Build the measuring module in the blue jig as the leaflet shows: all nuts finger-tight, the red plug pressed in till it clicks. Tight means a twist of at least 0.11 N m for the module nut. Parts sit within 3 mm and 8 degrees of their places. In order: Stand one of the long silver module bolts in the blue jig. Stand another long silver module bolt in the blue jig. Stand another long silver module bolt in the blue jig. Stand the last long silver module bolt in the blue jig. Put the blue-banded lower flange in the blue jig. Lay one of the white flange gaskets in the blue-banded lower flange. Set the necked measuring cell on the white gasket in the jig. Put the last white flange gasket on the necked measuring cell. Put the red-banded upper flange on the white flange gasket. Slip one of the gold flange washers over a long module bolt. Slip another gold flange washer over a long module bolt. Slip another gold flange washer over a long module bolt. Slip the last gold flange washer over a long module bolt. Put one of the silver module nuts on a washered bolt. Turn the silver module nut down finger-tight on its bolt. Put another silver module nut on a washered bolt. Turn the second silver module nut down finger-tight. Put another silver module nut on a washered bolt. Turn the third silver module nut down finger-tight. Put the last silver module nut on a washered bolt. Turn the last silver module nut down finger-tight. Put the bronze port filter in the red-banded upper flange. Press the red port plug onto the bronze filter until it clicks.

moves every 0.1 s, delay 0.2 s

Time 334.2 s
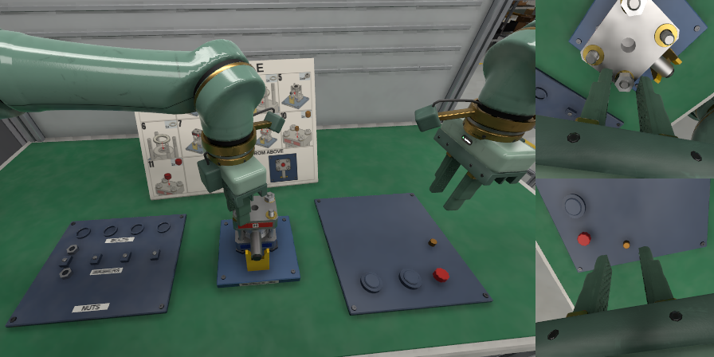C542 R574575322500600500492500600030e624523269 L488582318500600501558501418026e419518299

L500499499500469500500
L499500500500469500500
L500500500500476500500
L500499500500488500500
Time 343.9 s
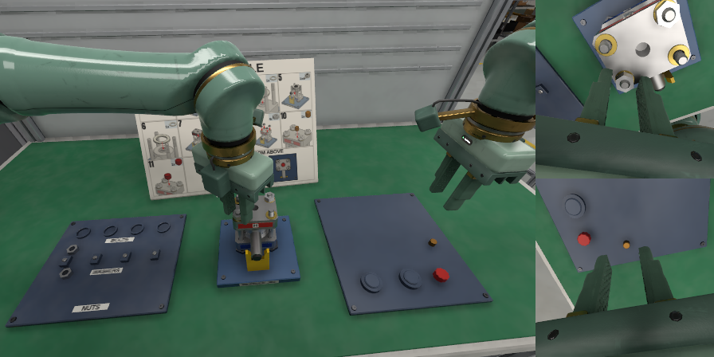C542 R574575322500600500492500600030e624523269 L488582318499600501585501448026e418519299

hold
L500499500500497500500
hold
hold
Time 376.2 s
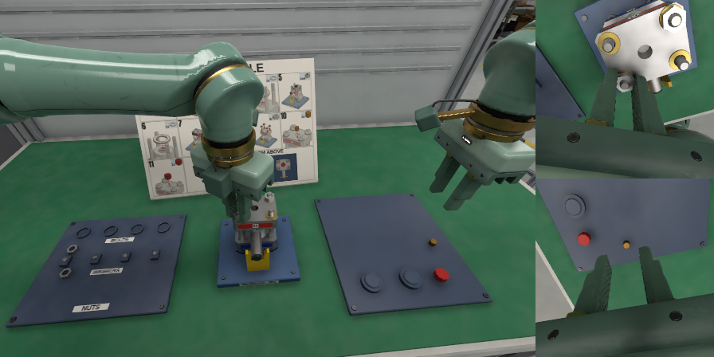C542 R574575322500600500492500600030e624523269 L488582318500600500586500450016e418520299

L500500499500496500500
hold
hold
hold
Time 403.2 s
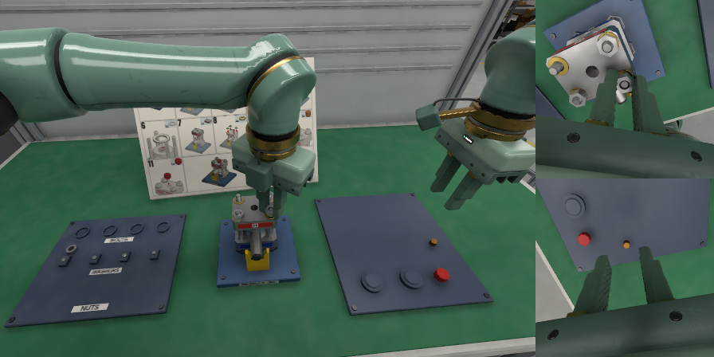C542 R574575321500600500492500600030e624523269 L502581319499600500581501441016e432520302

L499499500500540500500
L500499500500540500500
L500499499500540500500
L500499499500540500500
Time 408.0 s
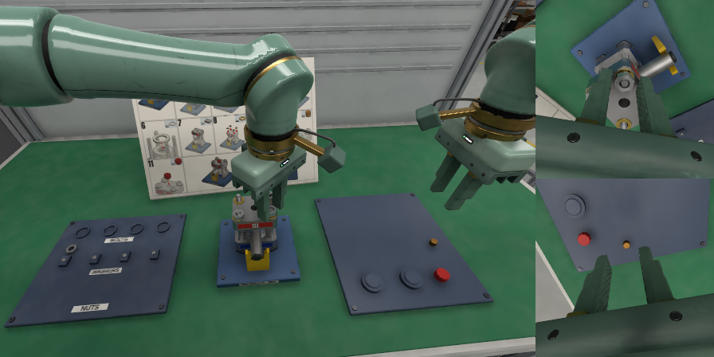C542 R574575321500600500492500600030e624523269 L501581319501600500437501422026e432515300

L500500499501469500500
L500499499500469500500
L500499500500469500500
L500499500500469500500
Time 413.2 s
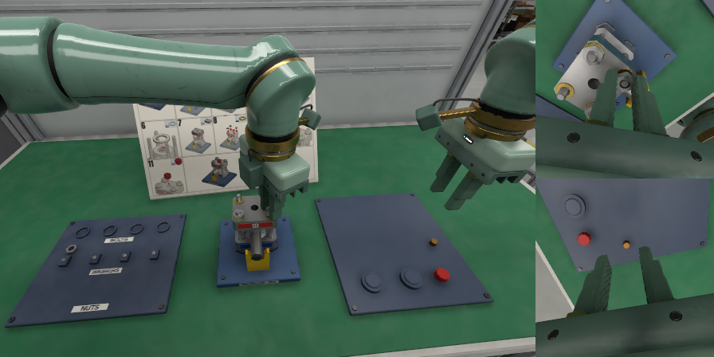C542 R574575321500600500492500600030e624523269 L502581319499600501547502412016e432517301

L500499500500539500500
L499499499500540500500
L499499499500540500500
L499499499499540500500
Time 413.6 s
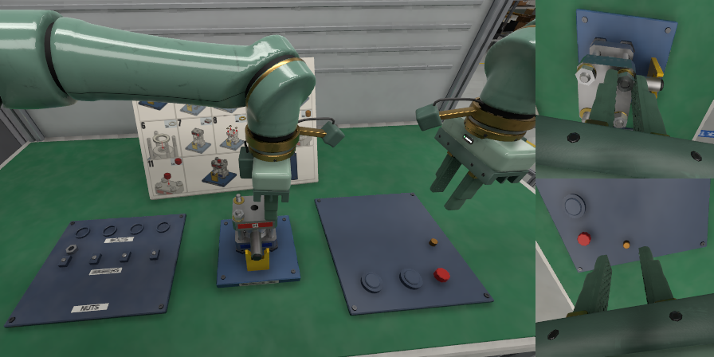C542 R574575321500600500492500600030e624523269 L502581319500600501489501401016e433515301

L499499499499540500500
L500499500500540500500
L500499500500540500500
L500499499500540500500
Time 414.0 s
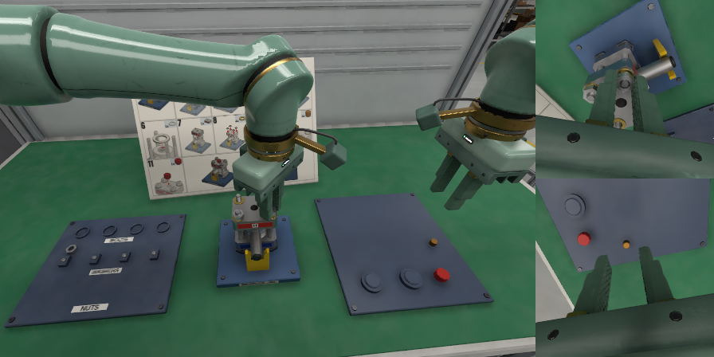C542 R574575321500600500492500600030e624523269 L501581319501600501435501424016e432514300

L500499499500539500500
L499499500500539500500
L499499500500540500500
L500499499500540500500
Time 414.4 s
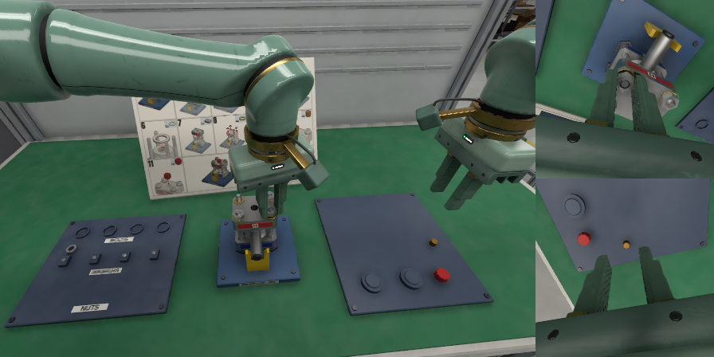C542 R574575321500600500492500600030e624523269 L501581319501600500404501473016e433513300

L500499499500534500500
L500499500500519500500
hold
hold
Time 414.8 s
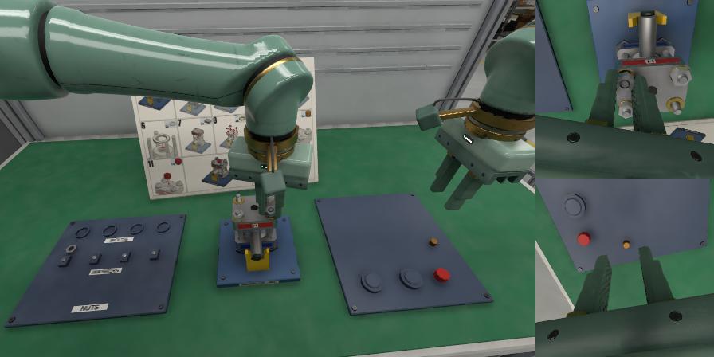C542 R574575321500600500492500600030e624523269 L502581320502600499403502525016e433512300

L500499499500500500515
L500499499500500500510
hold
L500500500
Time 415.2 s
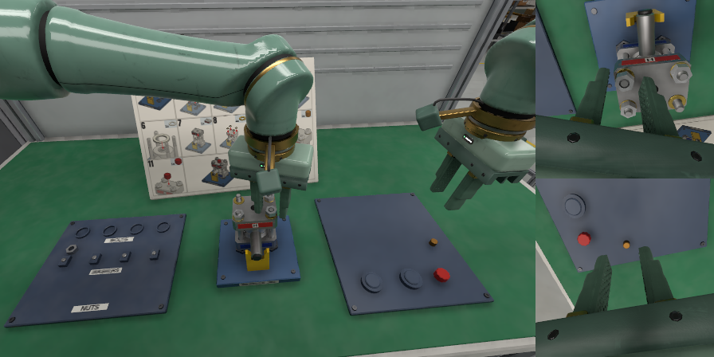C542 R574575321500600500492500600030e624523269 L502581320502600499404502527031e433512300

hold
hold
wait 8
L500499499500495500500
L500499499500483500500
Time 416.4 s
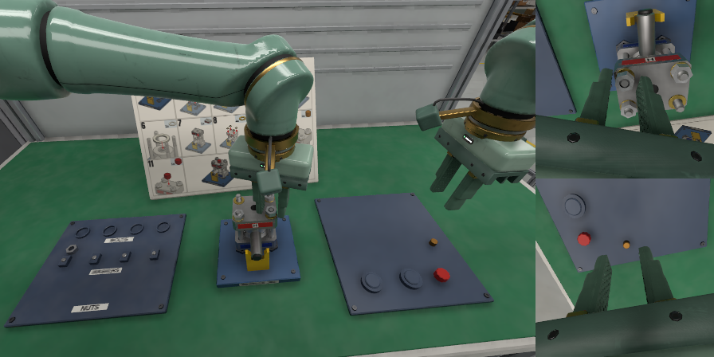C542 R574575321500600500492500600030e624523269 L502581320502600499404502527026e433513300

L499500499500473500500
L499500499500470500500
L500500500500469500500
L501499500500469500500
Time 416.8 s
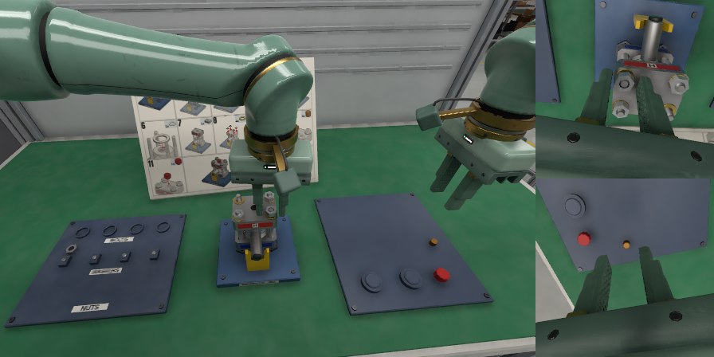C542 R574575321500600500492500600030e624523269 L501581319502600499400502499026e433513300

L500499499500469500500
L500500499500469500500
L499500499500469500500
L500500499500469500500
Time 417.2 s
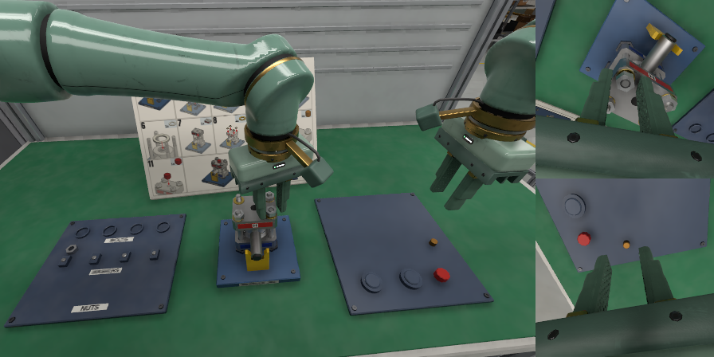C542 R574575321500600500492500600030e624523269 L501581319502600500411502454026e433513300

L500499500500469500500
L500499500500470500500
L500499499500470500500
L500500499500469500500
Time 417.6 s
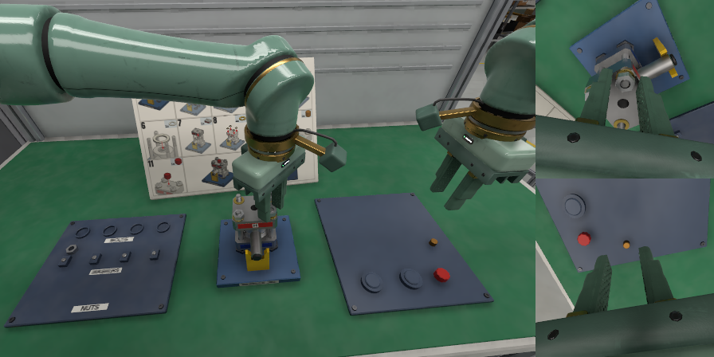C542 R574575321500600500492500600030e624523269 L502581319501600501441501419026e433514300

L500500499500469500500
L500499500500469500500
L499499500500469501500
L499500500500469501500
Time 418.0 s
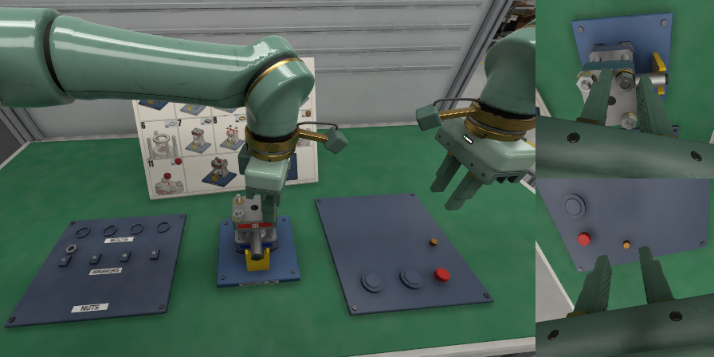C542 R574575321500600500492500600030e624523269 L502581319501600501483501401026e433515300

L500500499501469500500
L500500499501469500500
L500499499500469500500
L500499499500469500500
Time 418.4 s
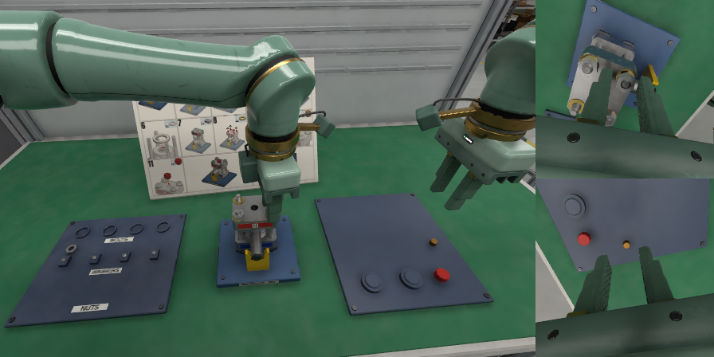C542 R574575321500600500492500600030e624523269 L502581319500600502529502404026e433515301

L500499499500469500500
L500500499500469500500
L500500500500469500500
L499500500500470500500
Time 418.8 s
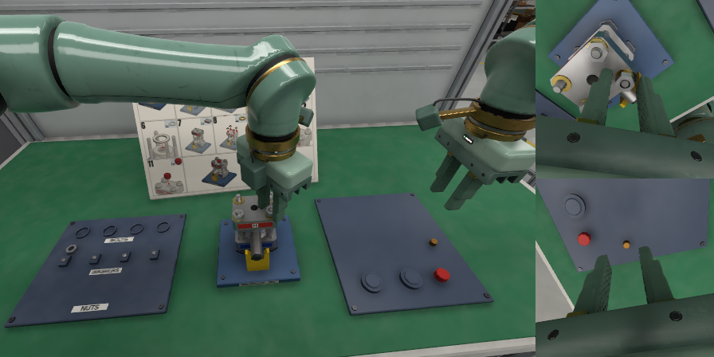C542 R574575321500600500492500600030e624523269 L502581319499600501569501428026e433517301

L499499499500470500500
L500499499500474500500
L500500499500486500500
L500500499500496500500
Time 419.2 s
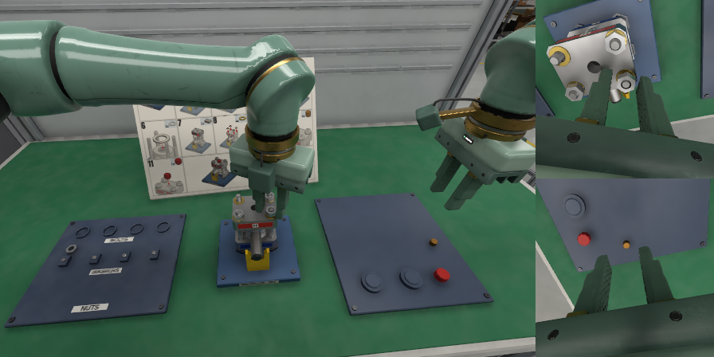C542 R574575321500600500492500600030e624523269 L502581319499600500594501465026e432518301

hold
hold
L501499500
hold
hold
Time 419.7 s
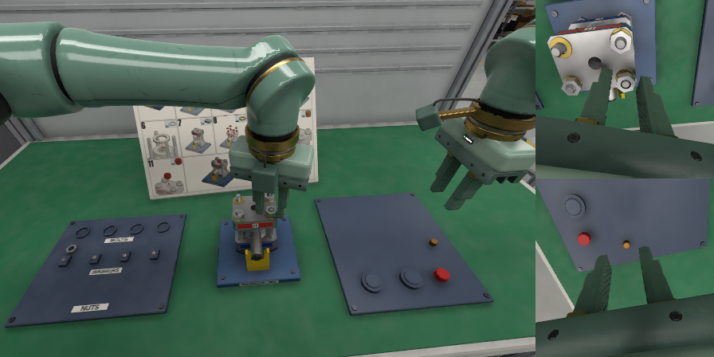C542 R574575321500600500492500600030e624523269 L502581319499600500596501473026e432518301

hold
L499500499500500500495
hold
hold
L500499500500500500495
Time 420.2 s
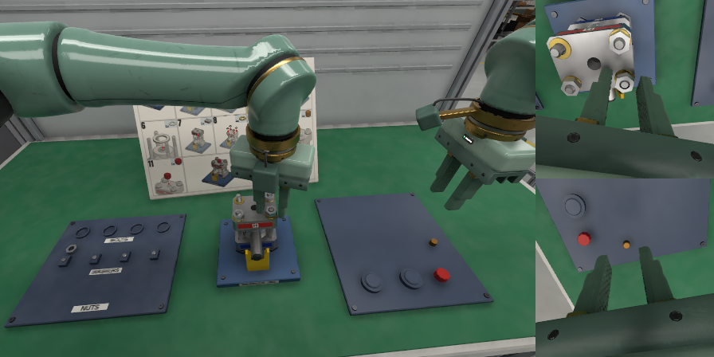C542 R574575321500600500492500600030e624523269 L502581319499600500596501473025e432518301

hold
L500499499500500500495
hold
L500499499500500500495
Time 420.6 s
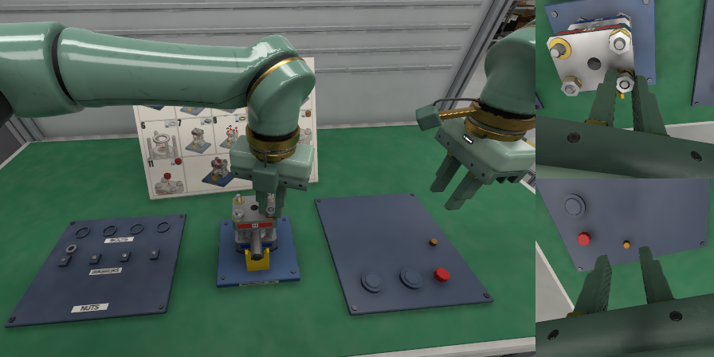C542 R574575321500600500492500600030e624523269 L502581319499600500596501473017e432518301

L500499500500500500504
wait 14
L500499499501506500500
L500499499501521500500
L500499499500535500500
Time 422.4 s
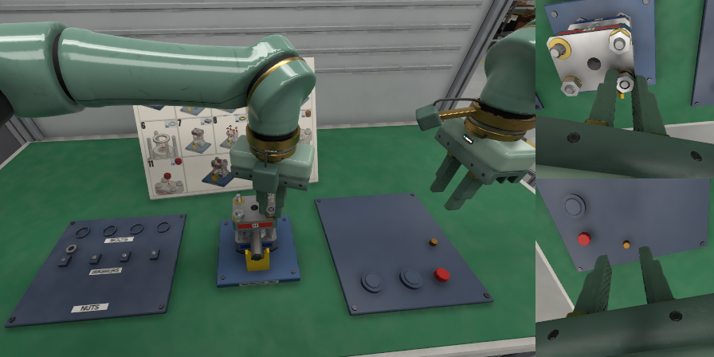C542 R574575321500600500492500600030e624523269 L502581319499600500596501473016e433518301

L500499500500540500500
L500499500500540500500
L500499499500539500500
L499499499500540500500
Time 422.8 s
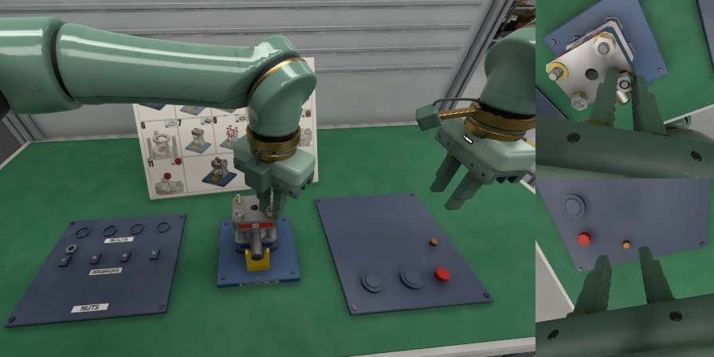C542 R574575321500600500492500600030e624523269 L502581319499600501576501435016e433517301

L499499499500540499500
L499499499500540500500
L500499499500540500500
L500499499500540500500
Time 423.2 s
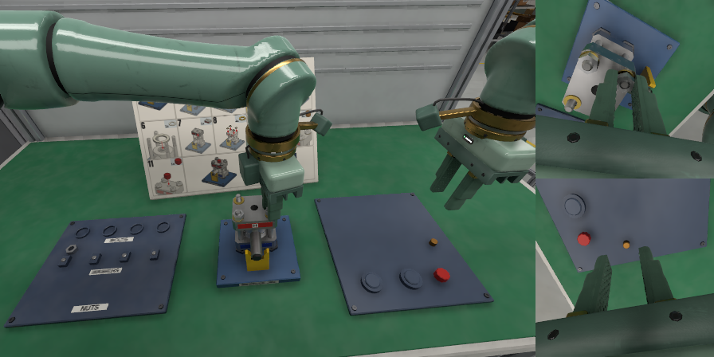C542 R574575321500600500492500600030e624523269 L502581319500600501526501403016e432515301

L499499499500539500500
L499499499500539500500
L499499499500540500500
L500499499500540500500
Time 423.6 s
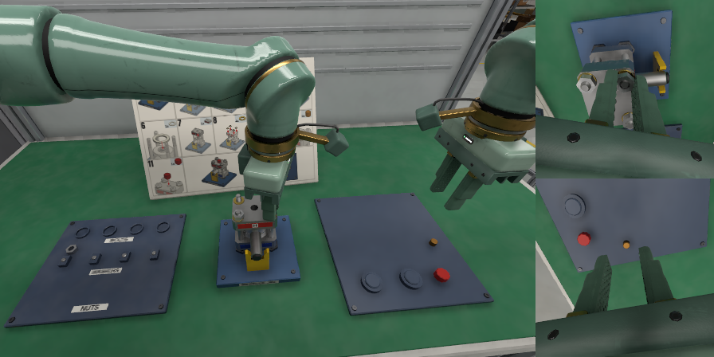C542 R574575321500600500492500600030e624523269 L502581319501600501467502406016e433514300

L500499500500540500500
L500499500500540500500
L499499499500540500500
L499499499500540500500
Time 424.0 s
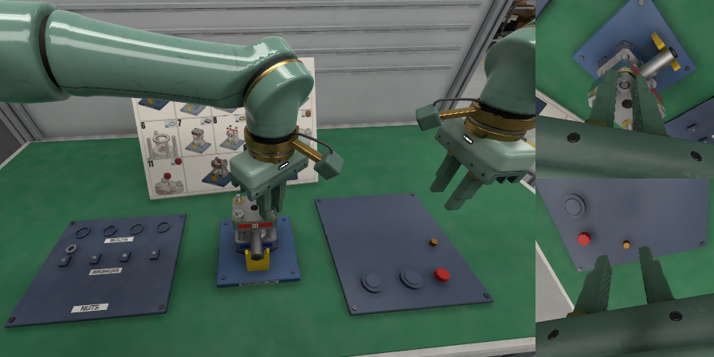C542 R574575321500600500492500600030e624523269 L501581319502600501420502440016e433513300

L499499500500540500500
L500499500500540500500
L500499499500534500500
L500499499500518501500
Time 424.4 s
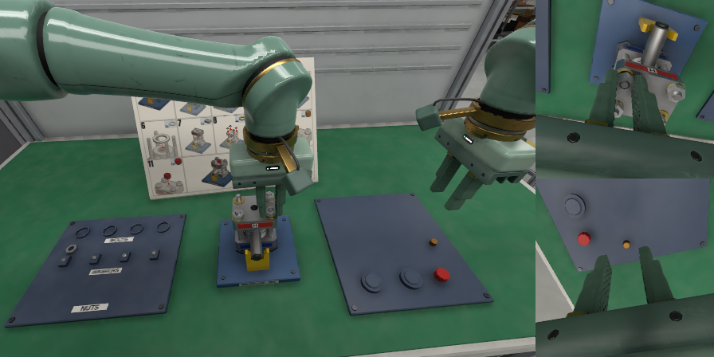C542 R574575321500600500492500600030e624523269 L501581319502600500400502496016e432512299

L499499499500505500500
hold
L499499500500500500500
hold
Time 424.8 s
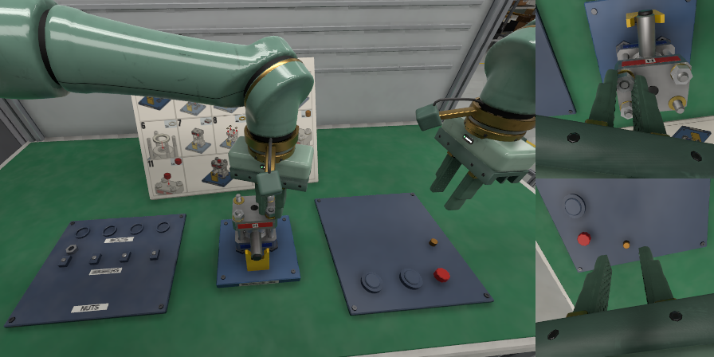C542 R574575321500600500492500600030e624523269 L502581319502600499404502527016e433512299

hold
L500499499500500500515
L500499499500500500510
hold
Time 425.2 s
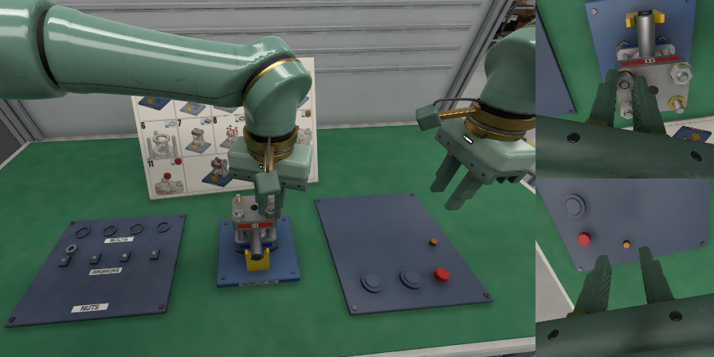C542 R574575321500600500492500600030e624523269 L501581319502600499404502527016e433512299

L500500500
hold
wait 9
L500499499500495500500
L500499499500483500500
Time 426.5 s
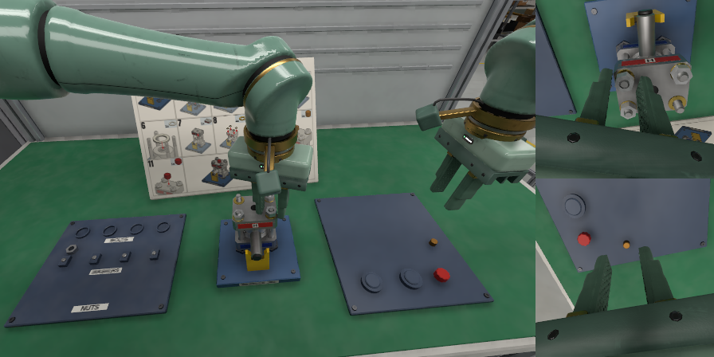C542 R574575321500600500492500600030e624523269 L502581320502600499404502527026e433512299

L500499499500473500500
L499500500500470500500
L499500500500469500500
L500500500500469500500
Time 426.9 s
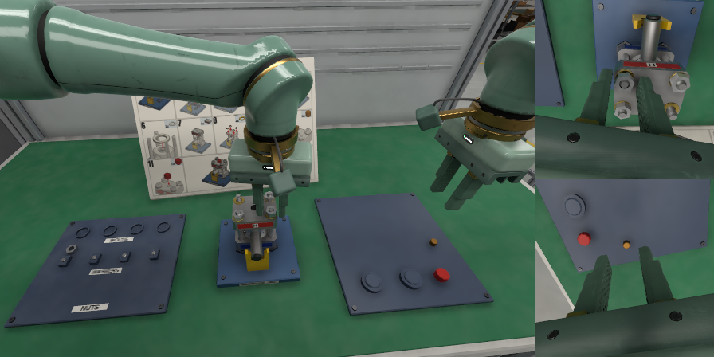C542 R574575321500600500492500600030e624523269 L502581319502600499400502505026e433512300

L500499500501469500500
L500499500501469500500
L500499499500469500500
L500500499500469500500
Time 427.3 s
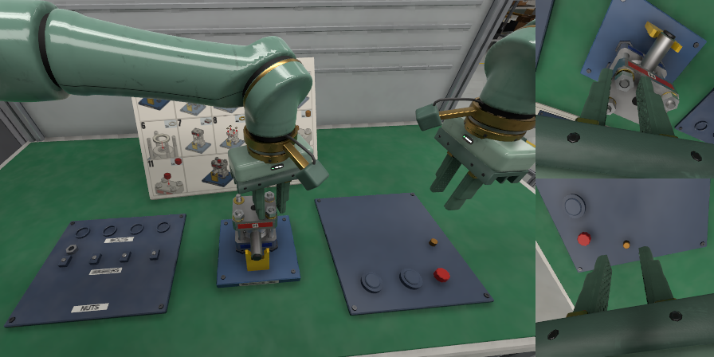C542 R574575321500600500492500600030e624523269 L501581319502600501409502460026e433513300

L500500499500469500500
L500500500500470500500
L500500500500470500500
L500499499500469500500
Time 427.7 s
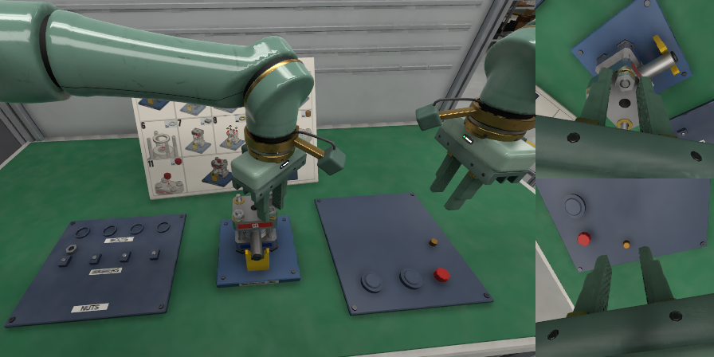C542 R574575321500600500492500600030e624523269 L501581319501600501437502423026e433513300

L500499499500469500500
L500499499500469500500
L500500499500469500500
L500500500500469500500
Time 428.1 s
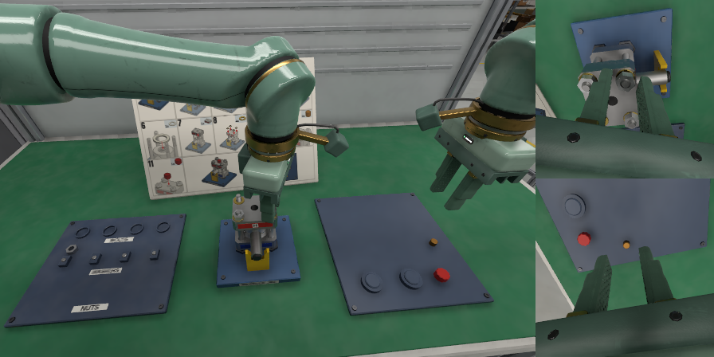C542 R574575321500600500492500600030e624523269 L502581319500600502478502403026e433514300

L500499500500469500500
L500499499500469500500
L499500499500469500500
L499500499500469500500
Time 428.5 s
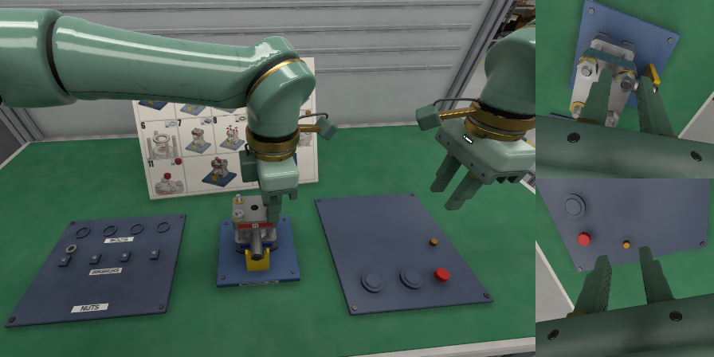C542 R574575321500600500492500600030e624523269 L502581319500600501524501403026e433515300

L500500499500469500500
L500499499500469501500
L500499499501470501500
L500499499501470500500
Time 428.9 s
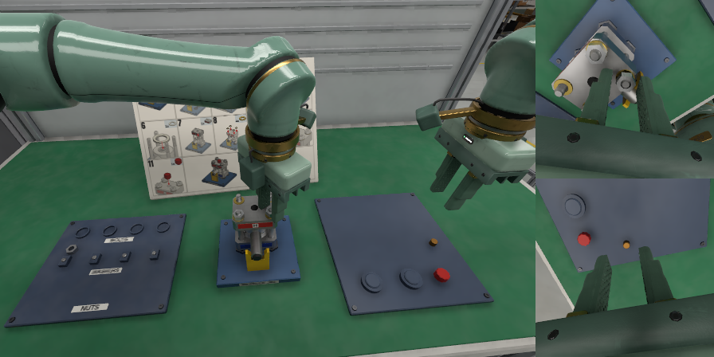C542 R574575321500600500492500600030e624523269 L502581319499600501565501424026e433516301

L500500499500469500500
L500500500500474500500
L500500500500486500500
hold
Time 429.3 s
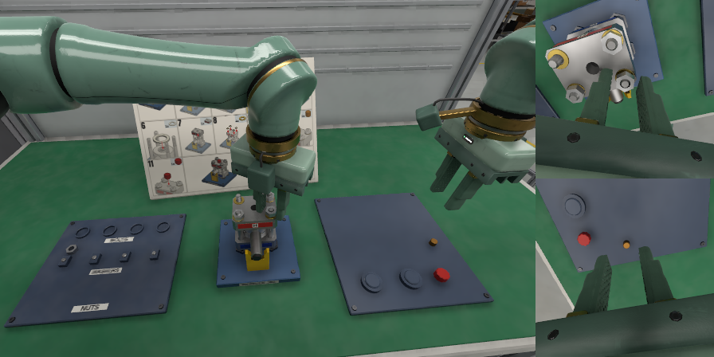C542 R574575321500600500492500600030e624523269 L502581319498600500592502461026e433517301

hold
hold
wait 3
L500499499500500500495
hold
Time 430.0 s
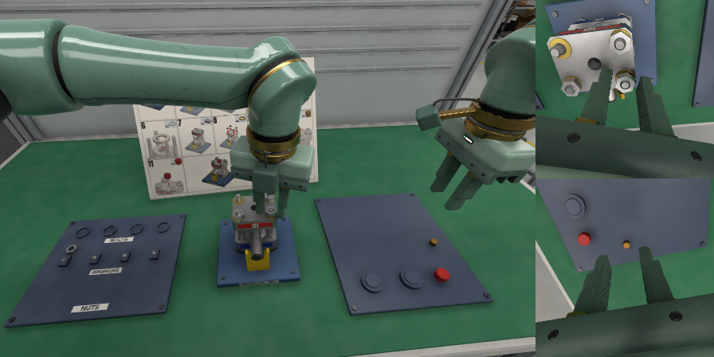C542 R574575321500600500492500600030e624523269 L502581319498600500596502473026e433517301

hold
L499500500500500500495
hold
L499500500500500500495
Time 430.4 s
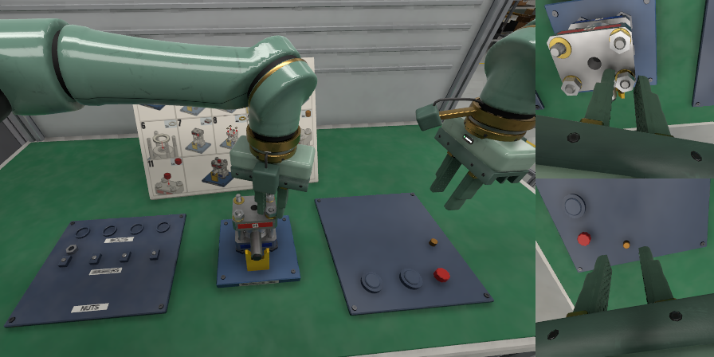C542 R574575321500600500492500600030e624523269 L502581319498600500596502473017e433517301

hold
L500500499500500500495
L500500499500500500504
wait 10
L500499500
hold
hold
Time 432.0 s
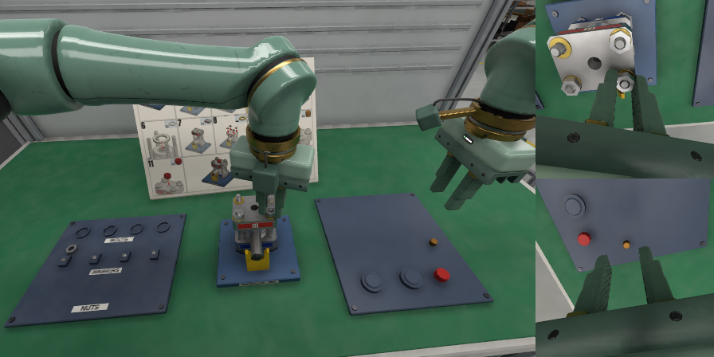C542 R574575321500600500492500600030e624523269 L502581319498600500596502473016e433517301

hold
L500499499500506500500
L500499499500521500500
L499499500500534500500
L499499500500539500500
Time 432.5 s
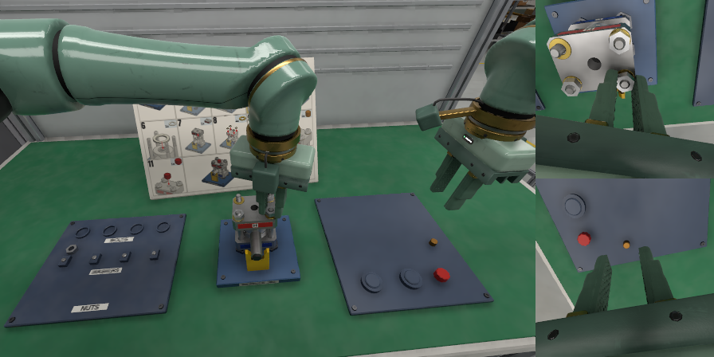C542 R574575321500600500492500600030e624523269 L502581319498600500595502470016e433517301

L499499499500540499500
L500499499500540500500
L500499500500540500500
L500499500500540500500
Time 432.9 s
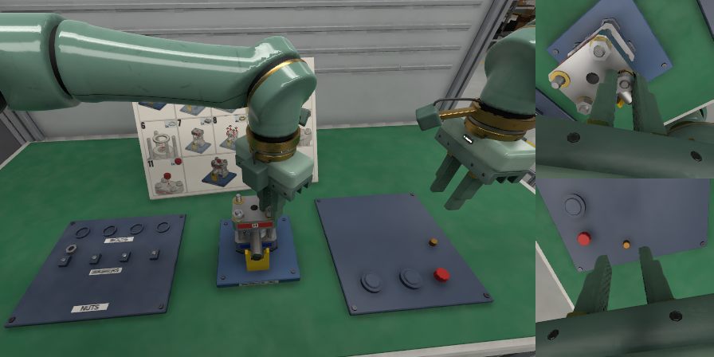C542 R574575321500600500492500600030e624523269 L502581319499600501565502424016e433516301

L499499499500540500500
L499499499500540500500
L499499500500540500500
L500499500500540500500
